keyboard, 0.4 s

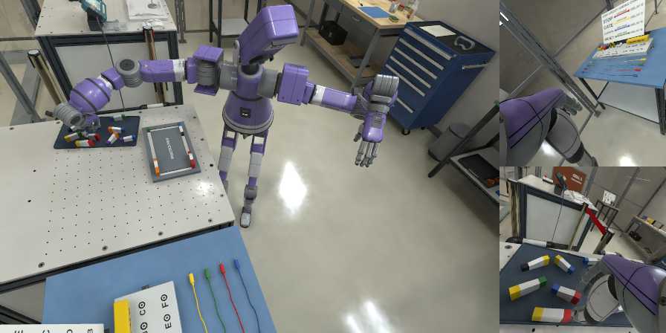R -635 893 913, -17 98 3, 20 1 98, 27, tips 15 25 125, 24 68 126, 7 67 125, -10 40 66. L 447 627 652, 0 100 0, 17 0 99, 96, tips 15 12 123, 21 -106 124, 4 -106 125, -13 -107 122. Base. Camera 978, 8 75 65, 99 -11 0

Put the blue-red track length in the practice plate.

R> a22 f17 w31
